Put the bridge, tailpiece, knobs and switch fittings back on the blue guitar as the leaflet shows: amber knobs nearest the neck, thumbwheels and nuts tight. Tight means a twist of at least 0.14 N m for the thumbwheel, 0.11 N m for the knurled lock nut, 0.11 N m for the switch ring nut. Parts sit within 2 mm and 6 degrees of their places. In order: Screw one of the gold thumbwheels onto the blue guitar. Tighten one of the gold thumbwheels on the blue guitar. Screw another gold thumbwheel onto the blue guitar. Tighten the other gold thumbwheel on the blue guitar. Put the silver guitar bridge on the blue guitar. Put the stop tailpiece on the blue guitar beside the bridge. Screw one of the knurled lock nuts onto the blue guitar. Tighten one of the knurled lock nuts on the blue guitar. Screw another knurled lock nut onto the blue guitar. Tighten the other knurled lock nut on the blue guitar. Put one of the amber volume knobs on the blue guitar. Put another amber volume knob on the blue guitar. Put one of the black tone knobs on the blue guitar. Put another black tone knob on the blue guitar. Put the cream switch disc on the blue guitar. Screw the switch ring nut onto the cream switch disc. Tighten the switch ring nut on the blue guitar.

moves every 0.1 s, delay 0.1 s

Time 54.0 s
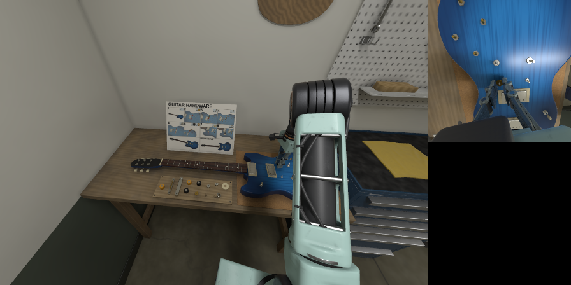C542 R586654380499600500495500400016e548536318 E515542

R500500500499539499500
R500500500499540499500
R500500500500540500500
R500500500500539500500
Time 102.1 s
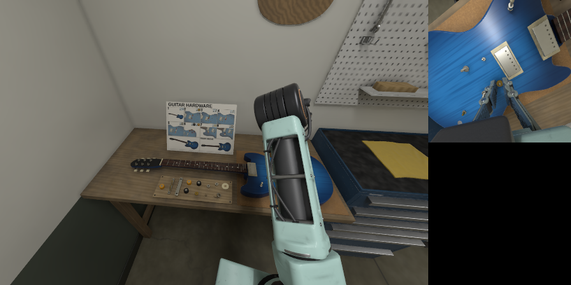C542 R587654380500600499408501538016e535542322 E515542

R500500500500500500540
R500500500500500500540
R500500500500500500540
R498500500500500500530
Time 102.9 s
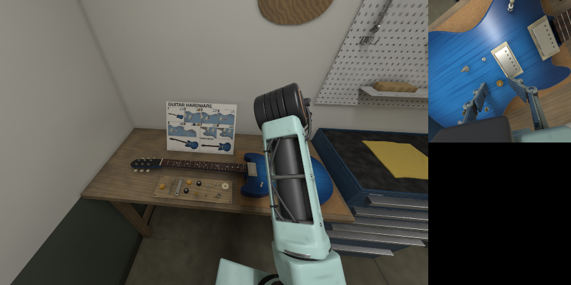C542 R587654380501600499408501538068e535542322 E515542

hold
R500500500
hold
hold
R499501500500498500500
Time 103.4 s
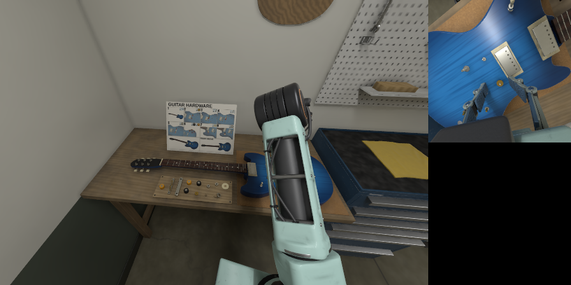C542 R587654380501600499408501538068e535542322 E515542

R499501500500480500500
R500501500500456500500
R501501500500443500500
R500500500500505500500
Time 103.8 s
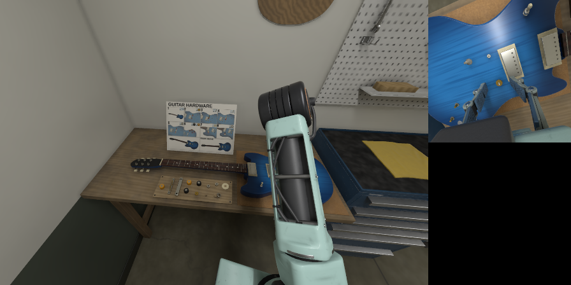C542 R587653381501600499400501496069e540539320 E515542

hold
hold
hold
hold
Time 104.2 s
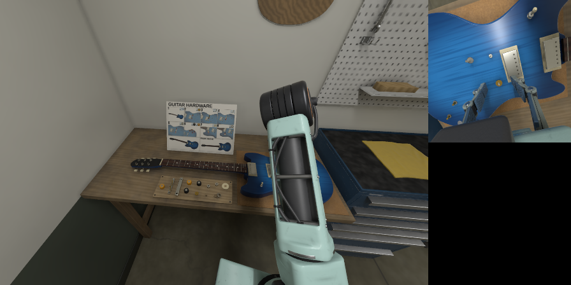C542 R587653380501600499401501512069e538540321 E515542

R500501501500502500535
R500501501500503500500
R501501501500504499500
R501501500500504499500
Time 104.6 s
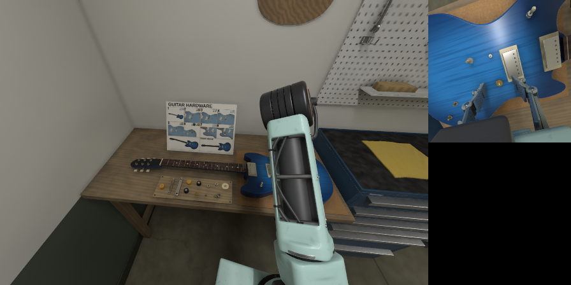C542 R586654380500600499401500515081e537541321 E515542

R503499500500504499500
R503498499500505500500
R501499500501505500500
R501500500500504500500
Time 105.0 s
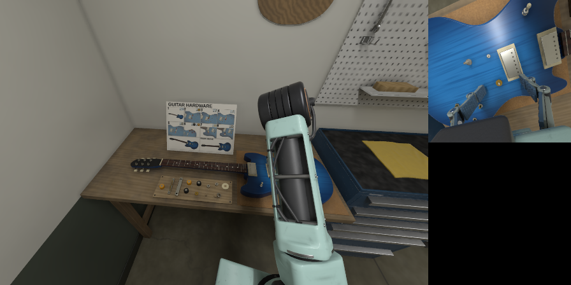C542 R587653380500600499402501521103e537541321 E515542

R500500500500504500500
hold
hold
R500500500
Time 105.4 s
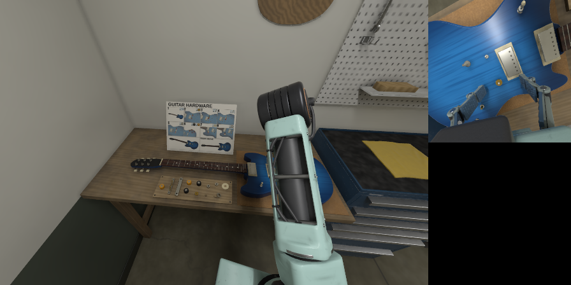C542 R587653381500600499403501525103e537541322 E515542

hold
hold
R501500500500489500500
R501500499500467500500
R501500500500450500500
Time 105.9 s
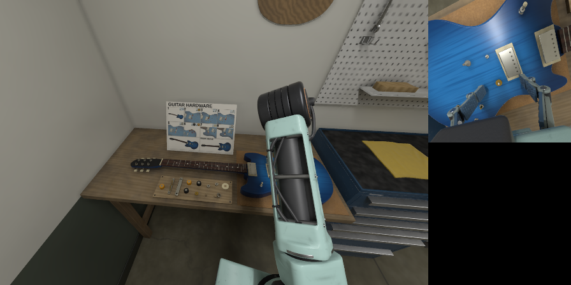C542 R587653380501600499401501512103e538540321 E515542

R502500501500444500500
R500500500500519500500
hold
hold
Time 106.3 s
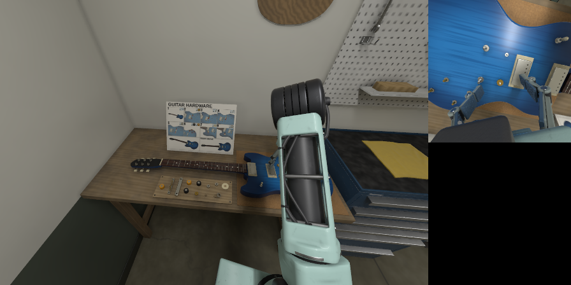C542 R586653382501600500401501489105e538540320 E515542

hold
hold
R501502491498511501500
R501502492498520501500
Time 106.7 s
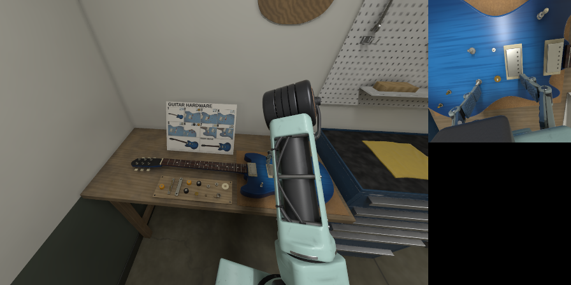C542 R587653382501600501400501498105e538540320 E515542

R501502490498523501500
R501502488498523501500
R500502487498524501500
R498503487497523501500
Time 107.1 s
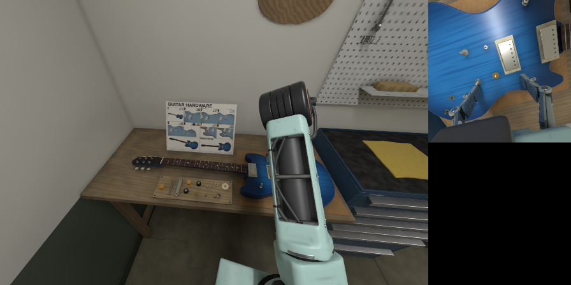C542 R587653383501600501403501524105e537541321 E515542

R497503488497516501500
hold
R495502489498506502500
hold
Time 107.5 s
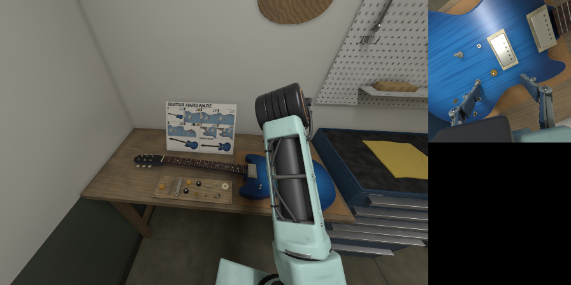C542 R588653382502600500407501538106e536542322 E515542

R495502491498505501460
R496502493498504501460
R497502496498502501460
R496503498499501502460
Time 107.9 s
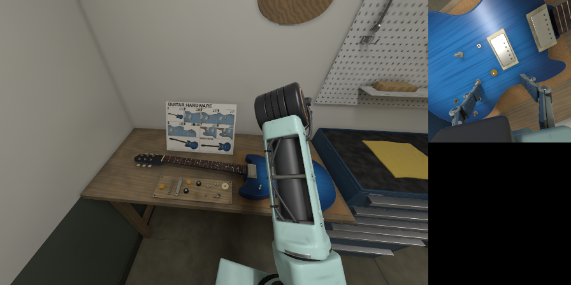C542 R589652382502600500408502539097e536542322 E515542

R496503500499501502460
R501500501500501500460
R502499500500500500460
R500500500500500500460
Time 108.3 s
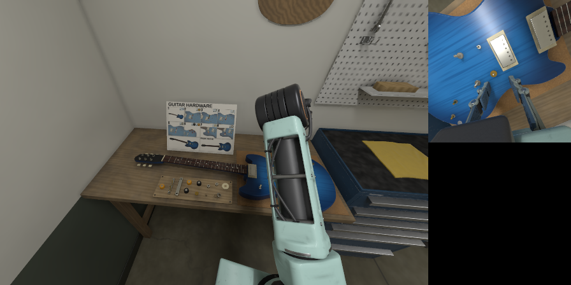C542 R588653382501600499408502538036e536542323 E515542

R500500500500500500471
hold
hold
hold
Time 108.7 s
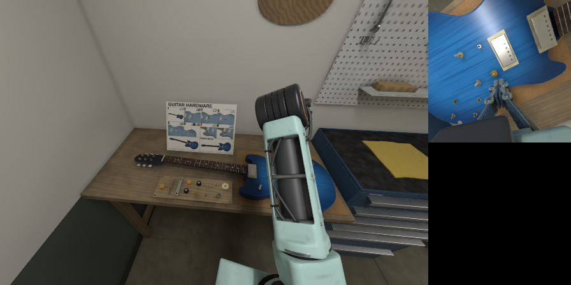C542 R588653382501600499407502538000e536542323 E515542

hold
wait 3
R500500500500500500540
R500500500500500500540
R500500500500500500540
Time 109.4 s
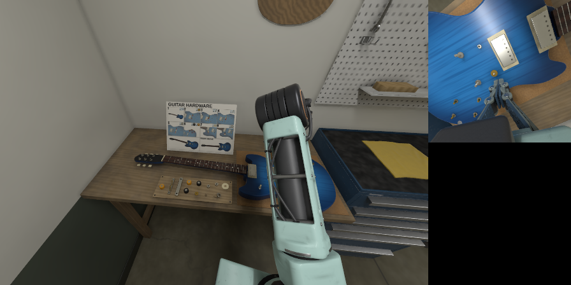C542 R588653382501600499407501538005e536542323 E515542

R500500500500500500540
R500500500500500500540
R500500500500500500540
R500500500500500500540
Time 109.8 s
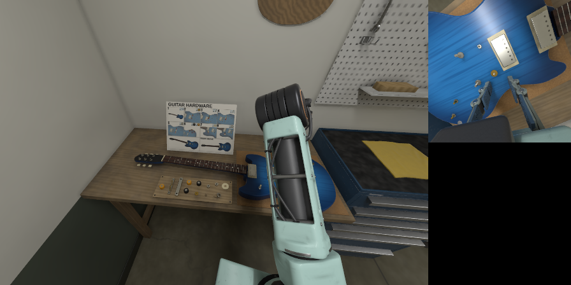C542 R588653382501600499407501538059e536542323 E515542

R500500500500500500539
hold
hold
hold
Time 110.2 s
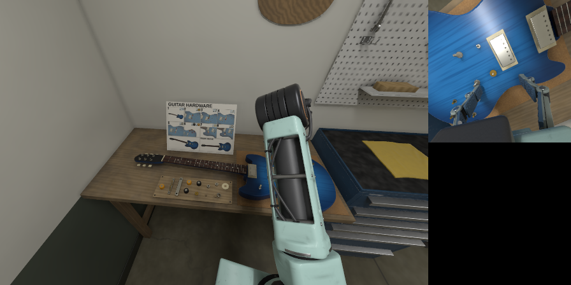C542 R588653382501600500407501538105e536542322 E515542

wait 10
R500501499
hold
R500502499
hold
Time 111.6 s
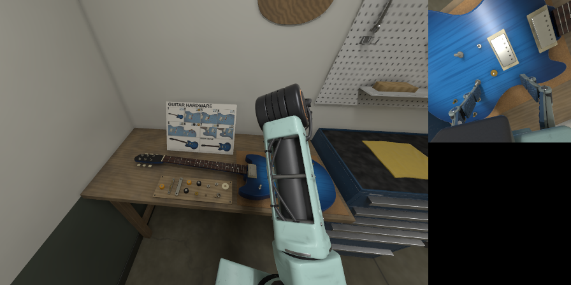C542 R588653382501600499407502538105e536543323 E515542

hold
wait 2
R500501499500500500460
R500501499500500500460
R500501500500501500460
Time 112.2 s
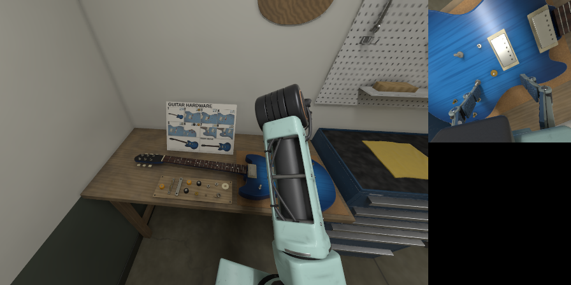C542 R588654382502600499407502537102e536543323 E515542

R499501500500501501460
R498500500500500501460
R500499500500500500460
R500499501500500500460
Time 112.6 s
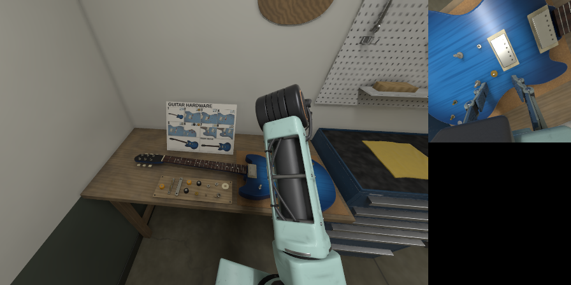C542 R588654382501600499407501538050e536543323 E515542

R500500501500500500460
R500500500500500500472
hold
hold
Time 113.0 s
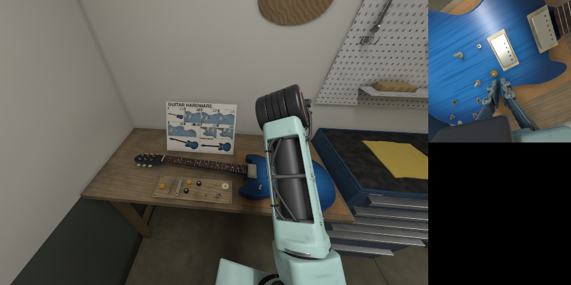C542 R588654382501600499407501538000e536543323 E515542

hold
hold
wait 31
R500498500500500500514
R500495499500499500518
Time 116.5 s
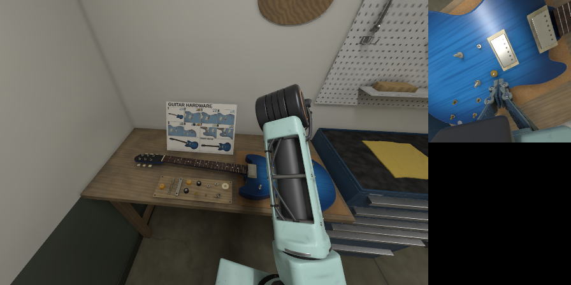C542 R588653382501600499407501538000e536543323 E515542

R500492497500496500500
R500492495500492500516
R499495490500487500500
R499498486500484500500
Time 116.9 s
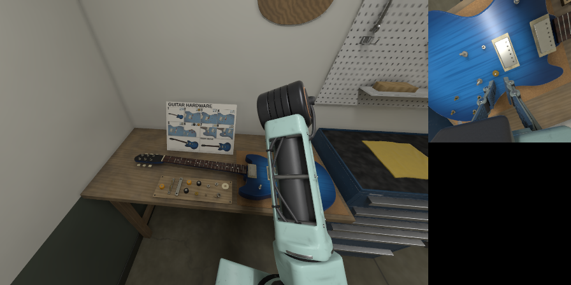C542 R588651379501600499404501527024e536539320 E515542

R498499486500482501500
R498500488500479500500
R499500492499467500500
R499500498499454500500
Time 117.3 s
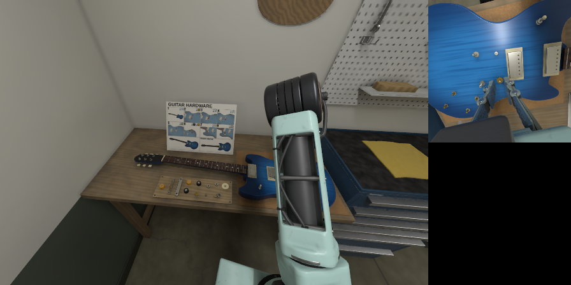C542 R587650375501600500401501490024e539534317 E515542

R500500501500448500500
R500500501500446500500
R500500500500447500500
R500500500500447500500
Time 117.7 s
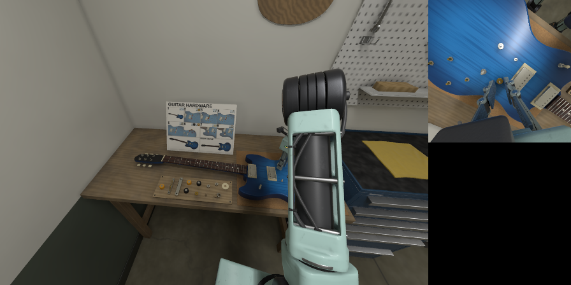C542 R587651375501600500438501421024e545532314 E515542

R500499500500447500500
R499500500500447500500
R500500500500446500500
R500500500499449500500
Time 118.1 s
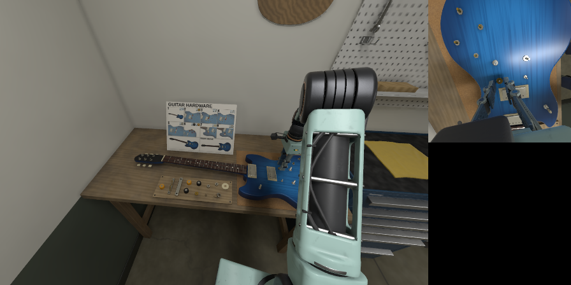C542 R586650375501600501514501401024e552530311 E515542

R500502500499462500500
R500505500500477500500
R500505500500487500500
R501503500500492501500
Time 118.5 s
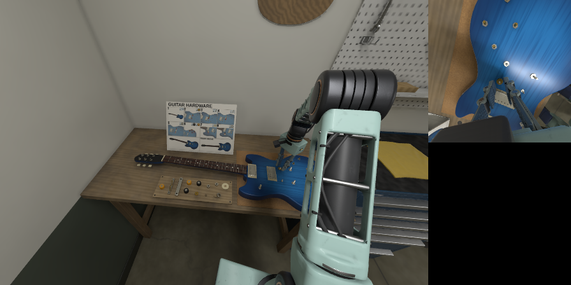C542 R586652375501600501553500415024e555530310 E515542

hold
R500500500500499500500
hold
hold
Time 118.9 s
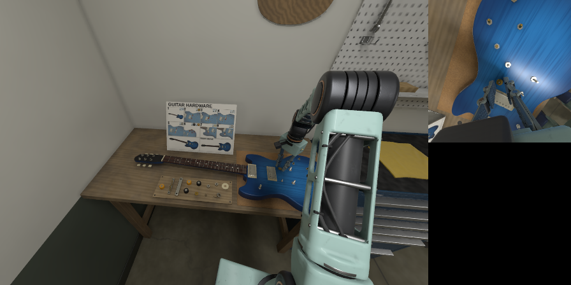C542 R587652375500600501556501417024e556530310 E515542

R500501500500504500500
R500503500500508500500
R499505500500510500500
R499505501500511500500
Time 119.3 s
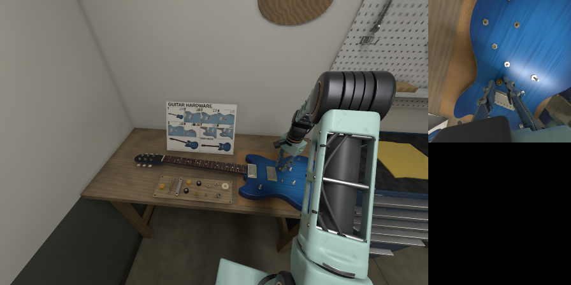C542 R586653375500600501548501412024e555531311 E515542

R500505500500511500500
R500504500500509500500
R500503500500505500500
hold
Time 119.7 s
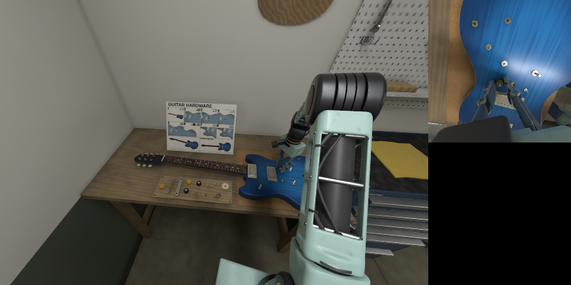C542 R586655375501600501536501407024e555532312 E515542

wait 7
R500500500500500500496
hold
R500500499500500500486
hold
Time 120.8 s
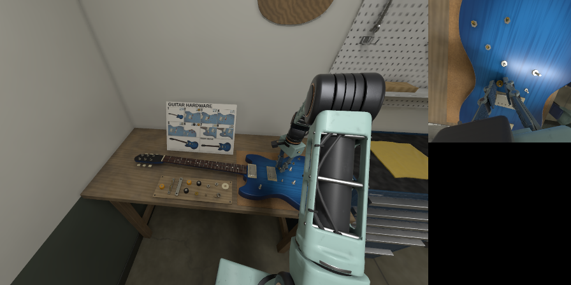C542 R586655375501600501536501407018e555532312 E515542

hold
hold
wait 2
R500500500500501500500
R500500500500502500500
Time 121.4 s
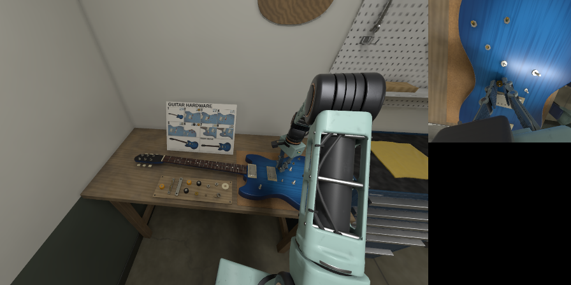C542 R586655375501600501535501407016e554532312 E515542

R500500500500503500500
R500500500500503500500
R500500500500503500500
R500500500500503500500
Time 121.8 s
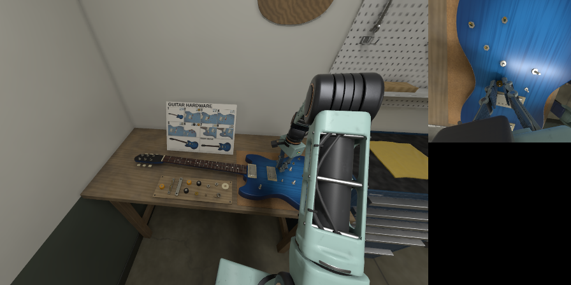C542 R586655375501600501532501405016e554532312 E515542

R500500500500503500500
R501500501500503500500
hold
R500500501500502500500
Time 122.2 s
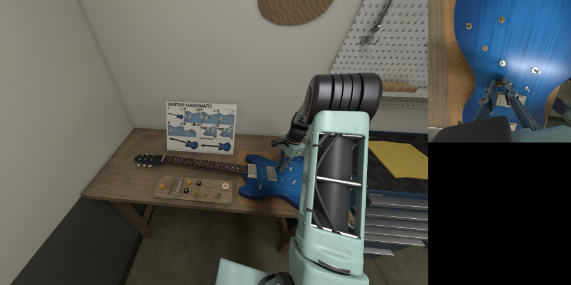C542 R586655375500600500528500404016e554532313 E515542

hold
hold
R500499500501501500500
hold
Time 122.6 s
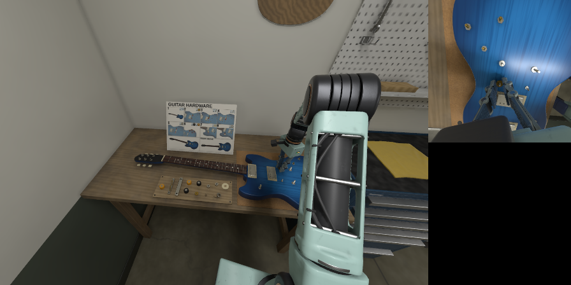C542 R586655375500600501527501404016e554532313 E515542

R500499500500502500500
R500499500500503500500
R500499500500503500500
R500500500500503500500
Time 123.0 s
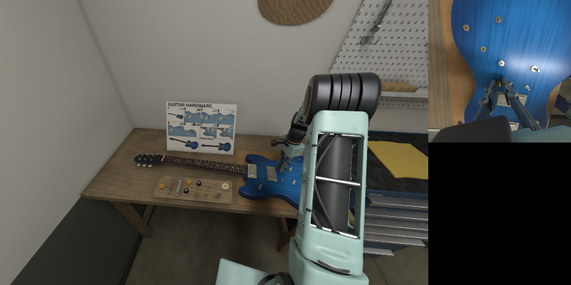C542 R586655375500600501523501403016e553532313 E515542

R500500500500503500500
R500500500500503500500
R500500499500503500492
R500500499500503500500
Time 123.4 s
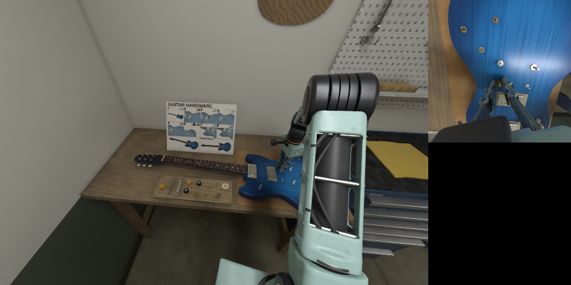C542 R586655375500600501519501402016e553532313 E515542

R500500499500502500500
R500500499500503500500
R500500499500503500500
R500500500500503500500
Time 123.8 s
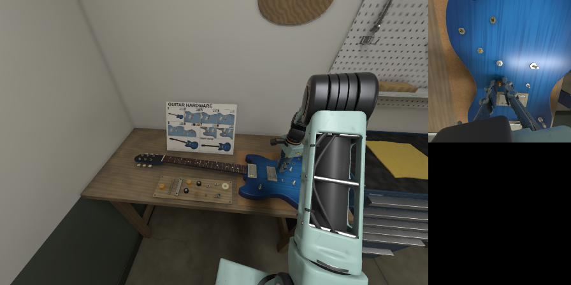C542 R586655375501600501515501401016e553532313 E515542

hold
R501500500500502500500
hold
hold
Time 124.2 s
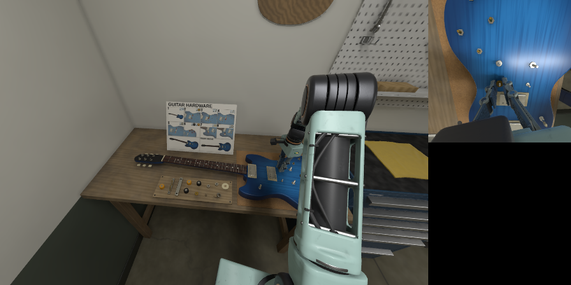C542 R587655375500600501513501401016e553532313 E515542

R500500500500501500500
R500500500500502500500
hold
hold
R500500500500501500500
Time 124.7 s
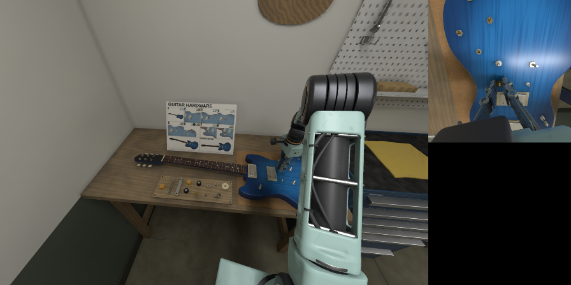C542 R587655375500600501512501401016e553532313 E515542

R500499500500502500500
hold
hold
R500499500500501500500
R500499500500502500500
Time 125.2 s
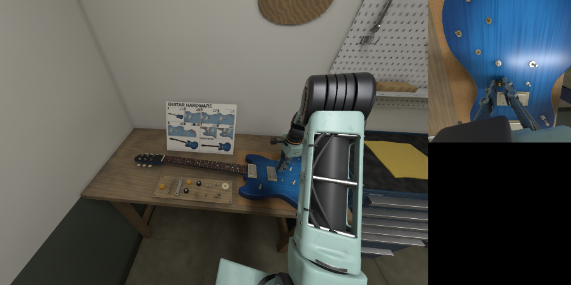C542 R586655375501600501510501401016e552532313 E515542

hold
hold
R500499499500501500500
R500499499500502500500
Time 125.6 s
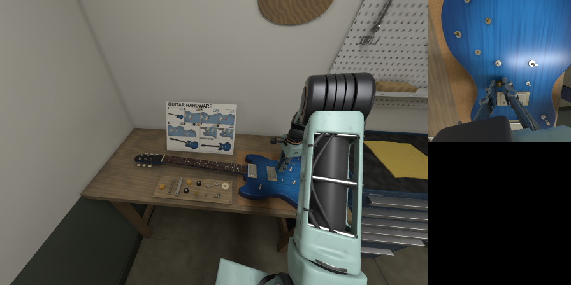C542 R586655375501600501509501400016e552532313 E515542

R500499499500503500500
R500499500500503500500
hold
R500500500500499500500
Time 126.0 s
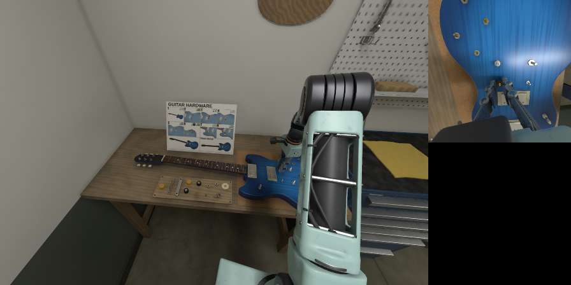C542 R586655375501600501506501400016e552532313 E515542

hold
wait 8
R500500500500501500500
R500500500500502500500
R500500500500502500500
